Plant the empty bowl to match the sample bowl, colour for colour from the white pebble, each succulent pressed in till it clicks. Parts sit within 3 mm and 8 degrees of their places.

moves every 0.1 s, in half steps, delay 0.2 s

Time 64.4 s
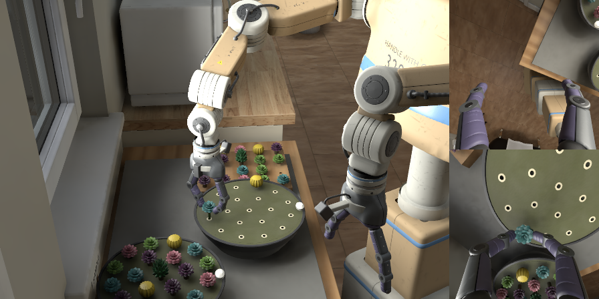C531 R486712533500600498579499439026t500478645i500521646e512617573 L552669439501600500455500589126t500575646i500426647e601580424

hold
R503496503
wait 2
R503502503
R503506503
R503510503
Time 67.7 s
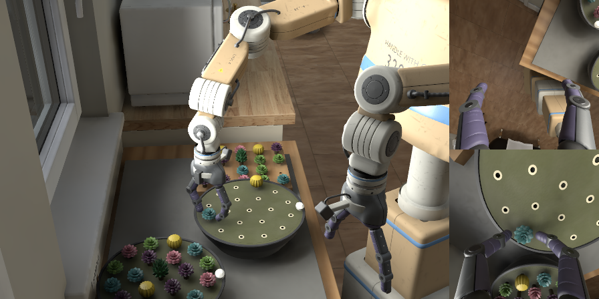C531 R486716533500600498579499439043t500470646i500529646e513620572 L552669439501600500455500589126t500575646i500426647e601580424

hold
R503480503
R503462503
R503448509
R506444521
R508460553e480466555
R512480581500502500500
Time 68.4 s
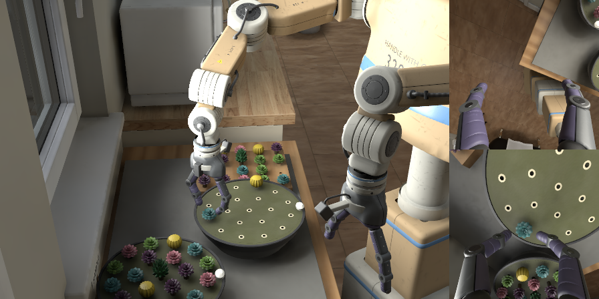C531 R486708534500600498579499439042t500470646i500529646e510613577 L552669439501600500455500589126t500575646i500426647e601580424

R514494595
R512498600501504498500
R512500600
R511498596501502498500
R513496597501504498500
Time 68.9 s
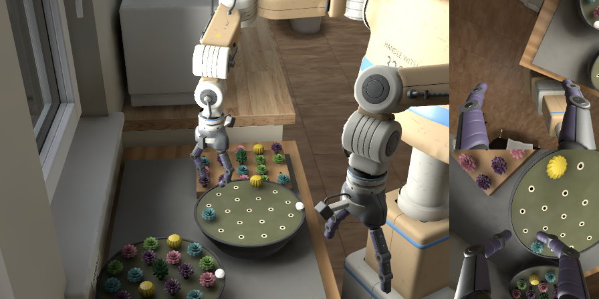C531 R489705557499600498578499437042t500470646i500529646e507609603 L552669439501600500455500589126t500575646i500426647e601581424

R513496597
R513498597500504500500
R510498598e527492578
R510496598500504500500
R512498594
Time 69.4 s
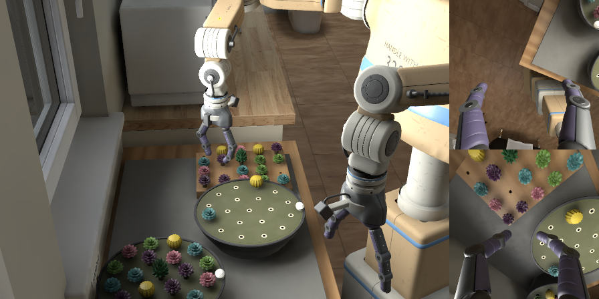C531 R491705584499600497576499435042t500470646i500529646e513608628 L552669439501600500455500589126t500575646i500426647e601581424

R514502595503502499500
R512510588503502499500
R508536566502502501500
R507562538
R504566514500502500500
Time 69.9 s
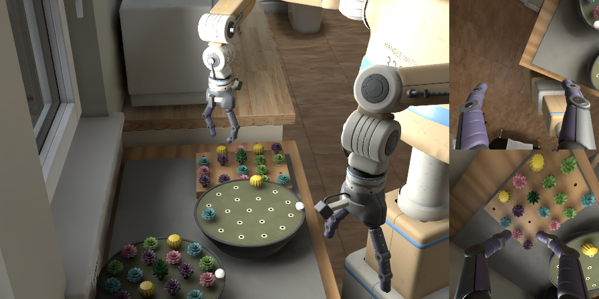C531 R494707609500600498574498433042t500470646i500529646e523610644 L552669440501600500455500589126t500575646i500426647e601581424

R501554503
R503540499
R503524499
R503510499
hold
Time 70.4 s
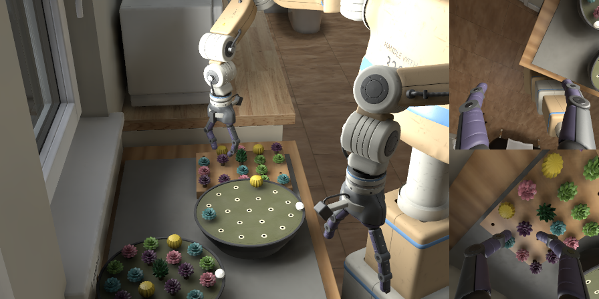C531 R494723612500600498574498432042t500470646i500529646e521616641 L552669439501600500455500589126t500575646i500426647e601581424

hold
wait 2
R503496497
R504496495
hold
hold
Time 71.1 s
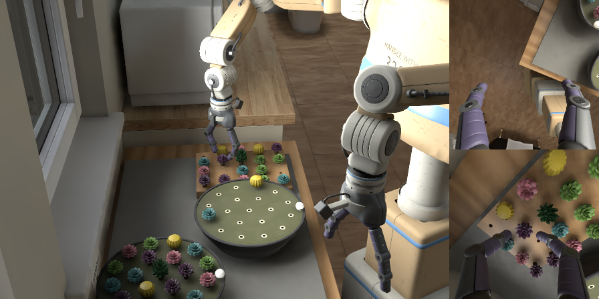C531 R494724612500600498574498432042t500470646i500529646e521616641 L552669440501600500455500589126t500575646i500426647e601581424

hold
R502502501
R502508501
R503510499
R503512499
R503510499
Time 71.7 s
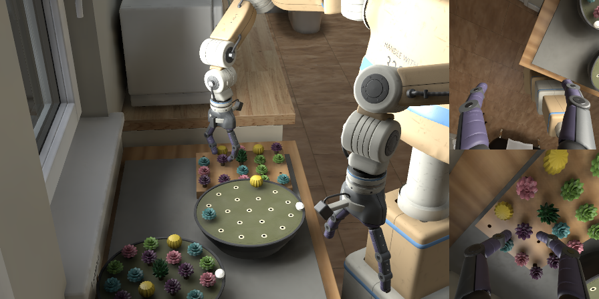C531 R494726612500600498574498432042t500470646i500529646e520617640 L552669440501600500455500589126t500575646i500426647e601581424

R503508499
hold
hold
hold
Rt500505500i500496500
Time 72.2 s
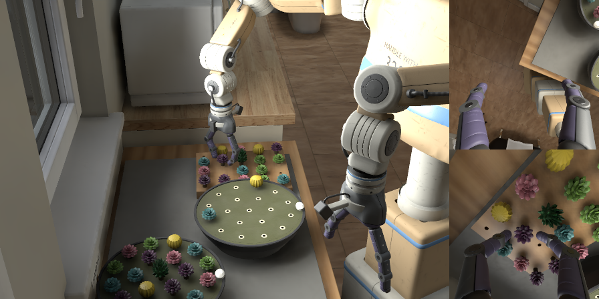C531 R494728612500600498574498432042t500470646i500529646e520619639 L552669439501600500455500589126t500575646i500426647e601581424

hold
Rt500505500i500496500
Rt500505500i500496500
Rt500505500i500496500
Rt500505500i500496500
Rt500504499i500492498
Rt500514495i500478492
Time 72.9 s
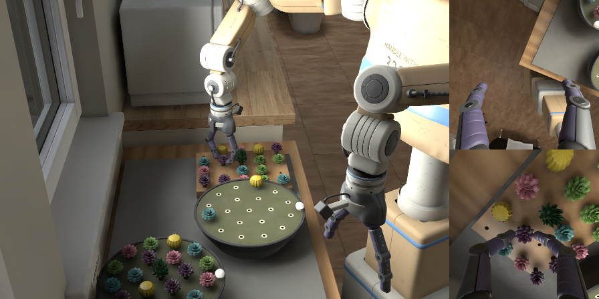C531 R494728612500600498574498432030t500478646i500524647e520619639 L552669439501600500455500589126t500575646i500426647e601581424

Rt500522490i500466484
Rt500525488i500464482
Rt500526488i500463482
R503490499t500525489
R503480499
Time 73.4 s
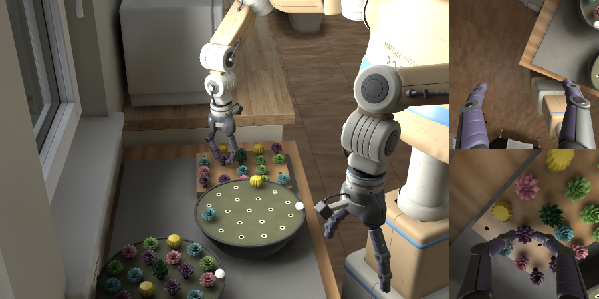C531 R494728612500600498574498432026t500480645i500522646e520619639 L552669440501600500455500589126t500575646i500426647e601581424

R504464501
R504450501
R504438499500498500500
R504424495500496500500
R502418482501494498500
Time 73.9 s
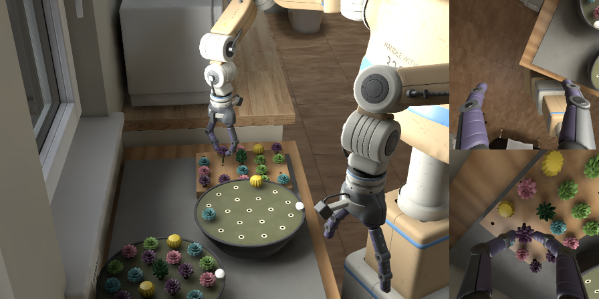C531 R494718612499600497574499433026t500480645i500522646e523614644 L552669440501600500455500589126t500575646i500426647e601581424

R503418465503492499500
R501430444503490499500
R502452423501490498500
R502474410501488498500
R503488406500486500500
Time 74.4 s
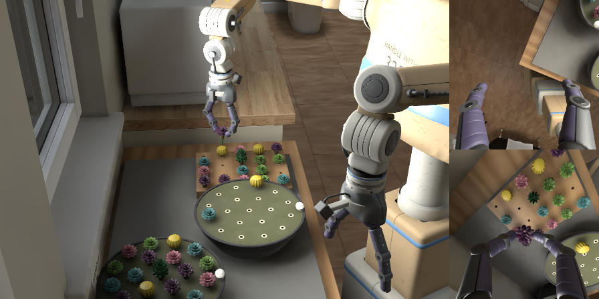C531 R493699600500600498579499439026t500480645i500522646e520608640 L552669439501600500455500589126t500575646i500426647e601581424

R504494403500486500500
R504496404500488500500
R502496402500486500500e467494407
R502496404498486499500e474492410
R504496404498486499500e481490408
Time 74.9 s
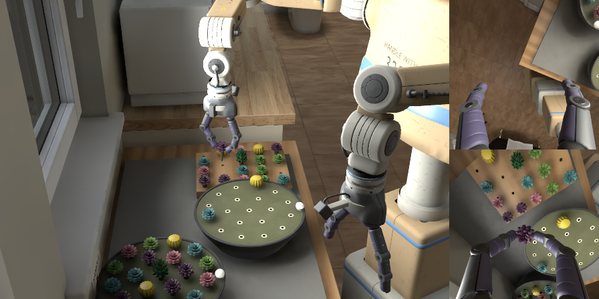C531 R493698574500600498586499449026t500480645i500522646e510607618 L552669439501600500455500589126t500575646i500426647e601580424

R503496406500486500500e490490402
R502494404499486502500e497494400
R504496404499488502500e502500402
R503496406499488502500
R502498410500488500500
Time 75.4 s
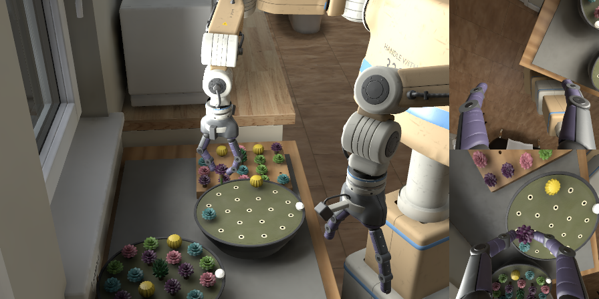C531 R493698547501600499592499461026t500480645i500522646e507605592 L552669439501600500455500589126t500575646i500426647e601581424

R504500411498490499500
R504500417497492501500
R504510436499494502500
R502526463499496502500
R500532485
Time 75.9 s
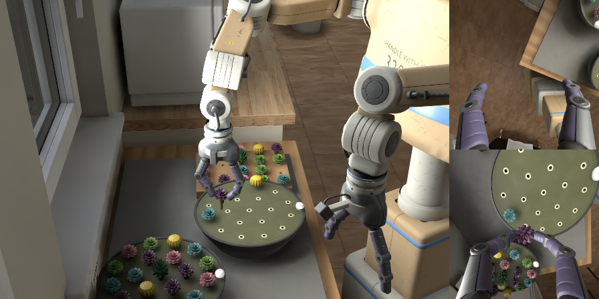C531 R493699523502600499595498469026t500480645i500522646e514608568 L552669439501600500455500589126t500575646i500426647e601580424

R501530498
R501516503
hold
hold
hold
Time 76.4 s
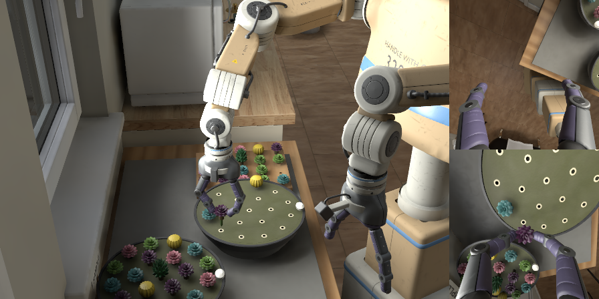C531 R493706521501600498595498470026t500480645i500522646e516612564 L552669439501600500455500589126t500575646i500426647e601580424

hold
R503498505
R502498507
R502498507
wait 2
R503500505
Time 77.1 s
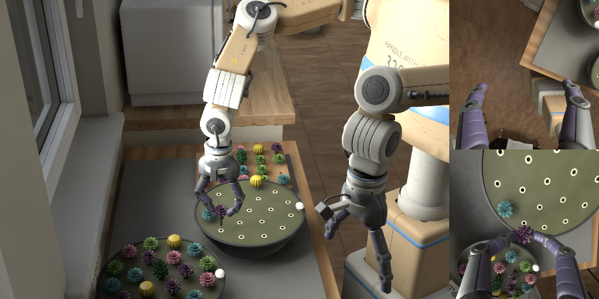C531 R493706522501600498595498470026t500480645i500522646e515612565 L552669439501600500455500589126t500575646i500426647e601580424

R504502506
R503506505
R503510503
R503512503
R503512505
R503512505
